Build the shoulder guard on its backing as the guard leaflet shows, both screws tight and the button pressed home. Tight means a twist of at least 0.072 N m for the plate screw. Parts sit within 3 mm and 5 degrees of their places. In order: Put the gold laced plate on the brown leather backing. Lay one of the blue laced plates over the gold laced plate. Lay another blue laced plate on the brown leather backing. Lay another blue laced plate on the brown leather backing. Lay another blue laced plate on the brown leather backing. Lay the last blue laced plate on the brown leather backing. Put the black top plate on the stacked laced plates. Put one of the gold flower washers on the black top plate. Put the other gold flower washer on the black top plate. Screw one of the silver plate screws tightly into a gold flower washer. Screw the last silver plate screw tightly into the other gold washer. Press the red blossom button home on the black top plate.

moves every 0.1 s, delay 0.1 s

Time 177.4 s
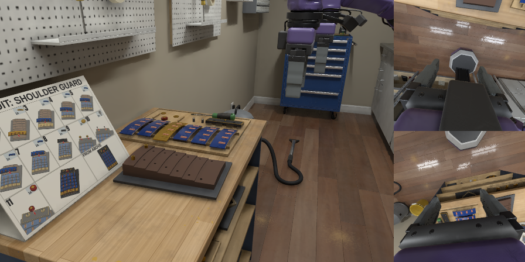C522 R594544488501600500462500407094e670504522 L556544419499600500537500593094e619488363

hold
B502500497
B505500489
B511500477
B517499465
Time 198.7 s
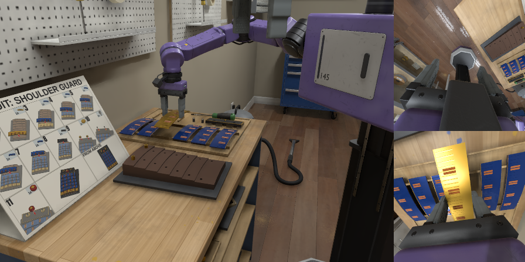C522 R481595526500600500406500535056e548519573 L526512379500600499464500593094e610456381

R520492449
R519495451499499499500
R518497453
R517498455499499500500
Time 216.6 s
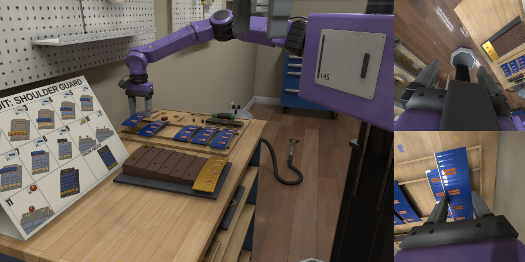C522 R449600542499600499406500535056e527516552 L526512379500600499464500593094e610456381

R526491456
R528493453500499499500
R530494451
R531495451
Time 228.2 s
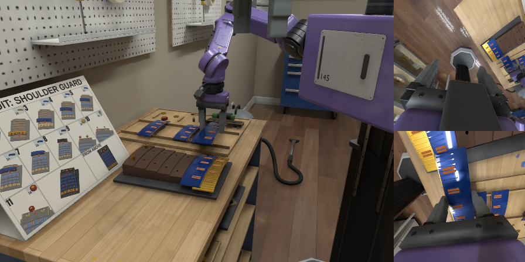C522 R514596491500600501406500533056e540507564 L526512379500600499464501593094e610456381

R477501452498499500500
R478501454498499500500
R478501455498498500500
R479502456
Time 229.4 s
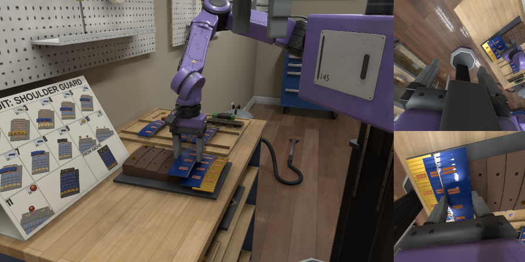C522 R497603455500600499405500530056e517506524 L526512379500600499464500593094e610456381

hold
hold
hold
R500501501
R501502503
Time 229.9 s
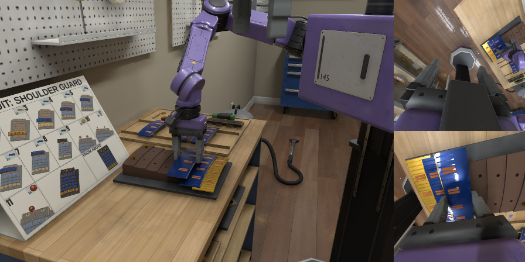C522 R497604455500600499405500530056e517506524 L526512379500600499464500593094e610456381

R501504504
R501504503
R500502502
hold
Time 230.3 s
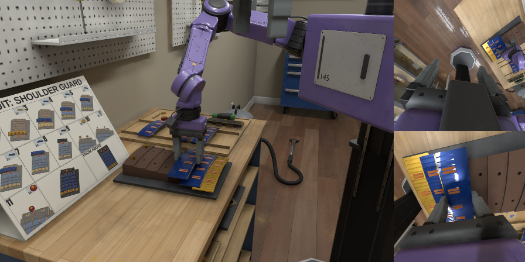C522 R497605456500600499405500530056e517507525 L526512380500600499464500593094e610456381

hold
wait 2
R500501500
R500502500
R500503500
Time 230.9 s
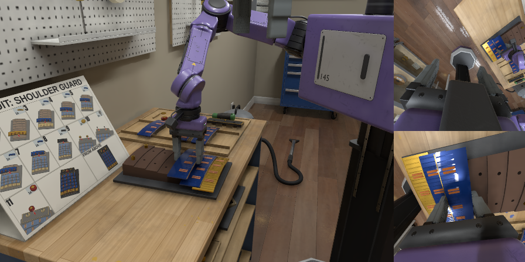C522 R497605456500600499405500530056e517507525 L526512379500600499464500593094e610456381

R500503500
R500503500
R500503500
R499504500
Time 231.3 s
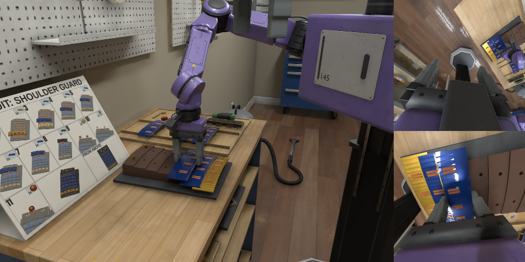C522 R497606456500600499405500530056e517507524 L526512379500600499464500593094e610456381

R500500500
hold
hold
R499500500
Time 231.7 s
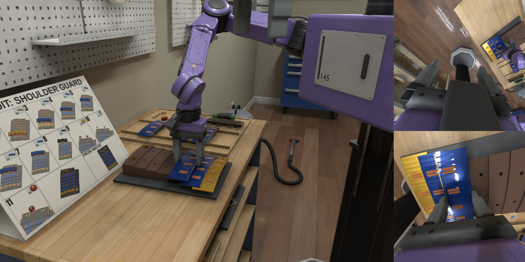C522 R497606456500600499405500530056e517507524 L526512379500600499464500593094e610456381

hold
hold
R499500500500500500514
R499500500500500500506
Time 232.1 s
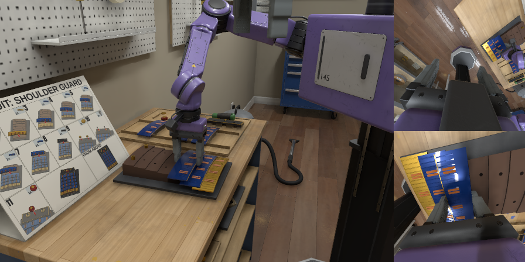C522 R497606456500600499405500530056e517508524 L527512379500600499464500593094e610456381

hold
hold
R501499500
hold
hold
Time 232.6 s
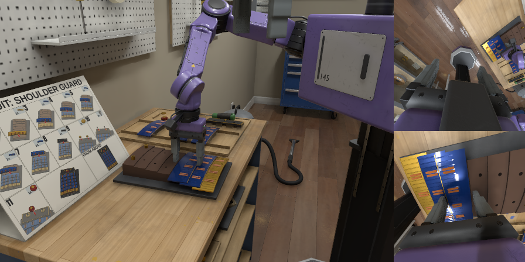C522 R496606456500600499405500530062e517507524 L526512379500600499464500593094e610456381

hold
R499492503
R497485507
R493482516
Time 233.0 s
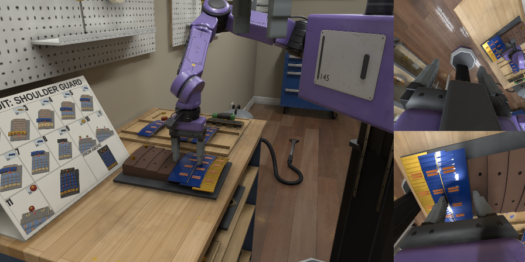C522 R496605457500600499405500530062e517507525 L526512379500600499464500593094e610456381

R490485524
R487489534500501500500
R485491541
R482493547
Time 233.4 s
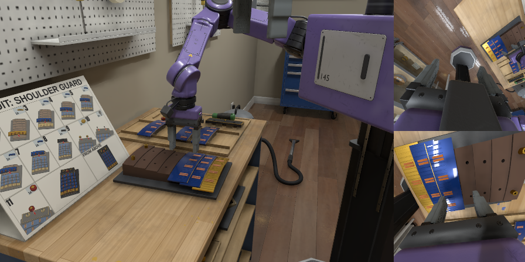C522 R493599466500600499405500531062e520504532 L526512379500600499464500593094e610456381

R482495550500501500500
R482498550
R482499549
R482500548501501500500
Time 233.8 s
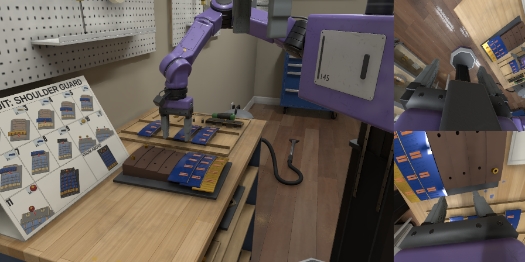C522 R486598483500600498405501532062e525505545 L526512380500600499464500593094e610456381

R482501547
R482502546
R482503546501501500500
R481503546
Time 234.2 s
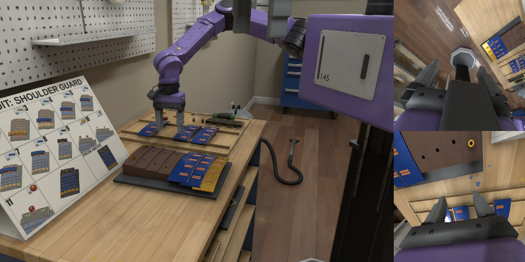C522 R479598500500600499405501532062e530507554 L526512379500600499464500593094e610456381

R481503546500501500500
R481504545500501500500
R482505545
R482506544501501500500
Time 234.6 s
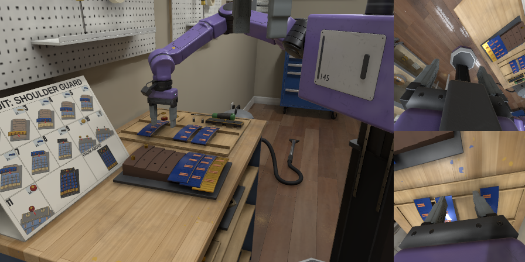C522 R472599516500600498406501534062e534510560 L526512380500600499464500593094e610456381

R482506544
R483505542501502501500
R484506541
R486509537
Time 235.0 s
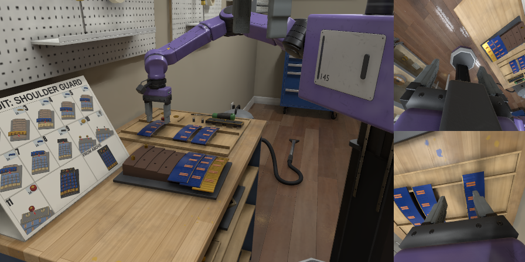C522 R466602531500600499406500535062e536512562 L526512379500600499464500593094e610456381

R487512533500500500500
R490512525
R493510518
R496506510
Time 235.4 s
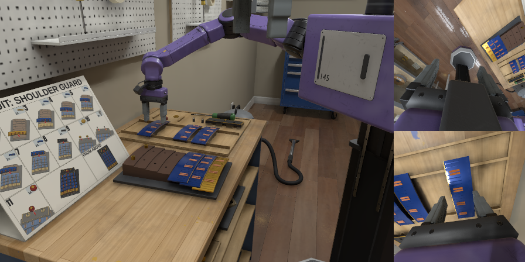C522 R462606542500600499407501536062e535515562 L526512380500600499464500593094e610456381

hold
hold
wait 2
R500501500
R500504500
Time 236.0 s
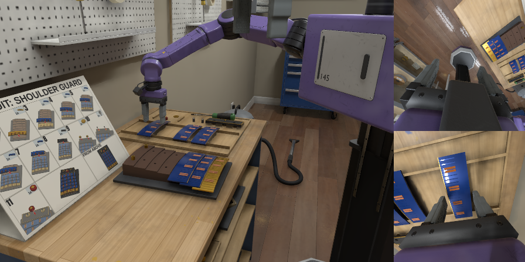C522 R461607544500600499406500535062e535515561 L526512379500600499464500593094e610456381

R500506500
R500507500
R500507500
R500507500501500500500
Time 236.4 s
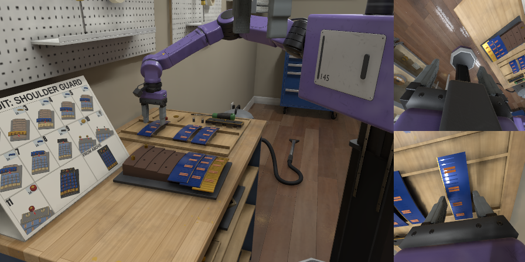C522 R461608544500600499406500535062e534516561 L526512379500600499464500593094e610456381

R500506499
R501506500
R501504500
R500502500
